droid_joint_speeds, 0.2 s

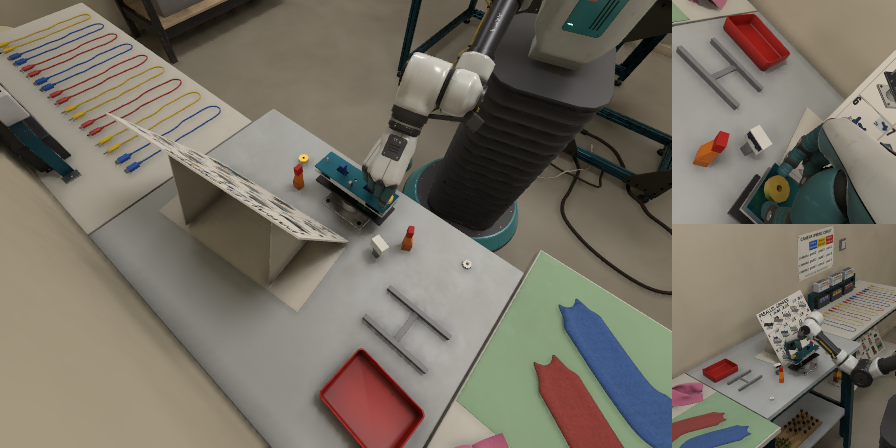R joints 54 3 83 1 -94 3, 661 -258 113, 0 1 -100, 100 -7 0, 16, tips 17 25 124, 16 68 125, 7 43 67, -9 40 59, -21 40 53. Torso joints 249. Base. Camera 1039 -203 630, -45 -20 -87, -44 90 2

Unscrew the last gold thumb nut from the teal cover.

[0.17, -0.46, -0.58, -1.63, -0.06, 1.84, 0.81, 0.000, 0.000, 0.000, 0.004, 0.005, 0.000, -0.005, 0.000, 0.022, 0.000, -0.005, 0.007, 0.000, -0.005, 0.010, 0.000, 0.000, 0.000, 0.00]
